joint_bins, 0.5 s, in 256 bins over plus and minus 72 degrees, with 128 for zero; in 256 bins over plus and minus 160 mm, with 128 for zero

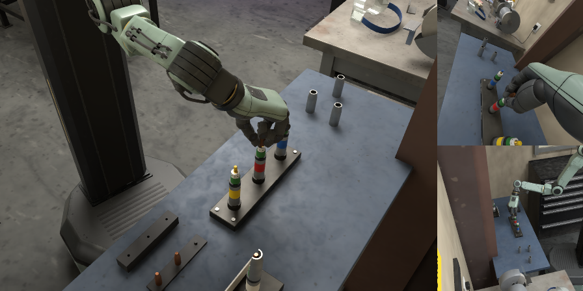R joints 4 19 83 39 -91 -70, 611 102 153, 0 7 -100, 32 94 6, 0, tips 20 49 147, 30 62 149, 8 71 149, -13 49 71. Torso joints 844. Base. Camera 1077 -351 767, -57 43 -70, 60 80 0

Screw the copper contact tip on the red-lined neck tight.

119 110 154 96 156 201 0 128 129 127 128 127 128 128 128 128 128 129 127 128 128 128 128
